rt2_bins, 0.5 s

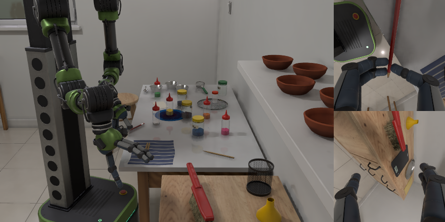R 620 -628 186, 74 -16 -66, 66 -1 75, 126, tips 0 -75 146, 12 74 147, -12 74 147. L 294 -75 -2, 20 -6 -98, 94 -28 20, 4, tips 0 11 129, 12 -10 131, -12 -10 131. Base. Camera 1032 -1418 728, -33 87 -37, 94 35 -1

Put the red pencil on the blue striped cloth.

0 128 128 128 128 128 128 0 128 128 128 128 128 128 128 128 128 135 122 149 128 129 133 255 128 128 128 128 128 128 128 128 128 128 128 128
